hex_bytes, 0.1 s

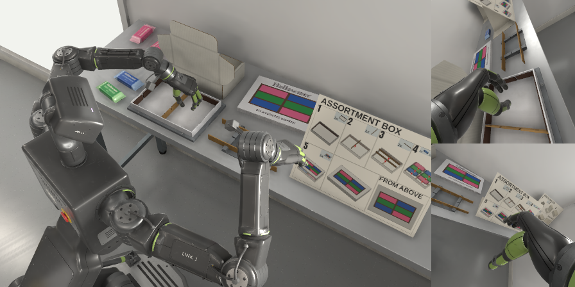R 129 1031 773, 0 100 0, 75 0 66, 96, tips 15 -12 123, 21 106 124, 4 106 125, -13 107 122, -28 104 102. L -142 1258 1245, 4 100 4, -97 3 23, 25, tips 15 -27 124, 23 -66 126, 6 -67 125, -10 -40 66, -21 -39 59. Base. Camera 1329, -3 76 64, 100 3 0

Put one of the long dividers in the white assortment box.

8008008008008008000008008008008008008008008008008008008008008008008B87277EC7F77FD685BCA800800800800800800800800800800800800800800800800800800
